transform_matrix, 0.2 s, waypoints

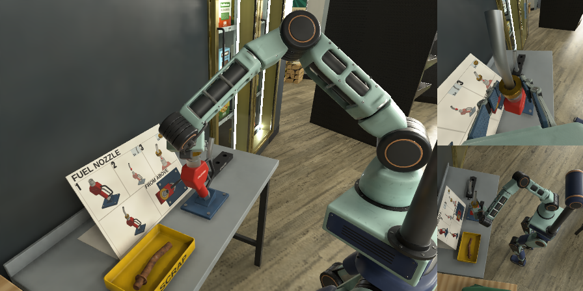R 519 277 285, 61 -53 -59, -65 -76 1, 53. Camera -152 719 720, 68 -56 -47, -64 -77 0
matrix: 0.455 -0.647 0.612 0.519 -0.372 -0.762 -0.530 0.277 0.809 0.014 -0.587 0.285; gripper: 0.053

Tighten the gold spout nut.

matrix: 0.316 -0.842 0.437 0.520 -0.488 -0.539 -0.686 0.280 0.814 0.004 -0.581 0.286; gripper: 0.040
